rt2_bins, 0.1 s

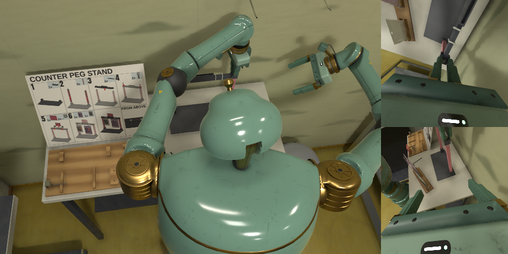R 543 -237 230, -4 82 -57, 100 5 0, 110. L 567 -20 231, 1 -1 -100, 93 36 0, 14. Base. Camera -277 90 1232, 51 3 -86, 6 -100 0

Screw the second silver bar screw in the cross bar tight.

0 128 128 128 128 128 128 0 128 128 128 128 128 128 255 128 128 128
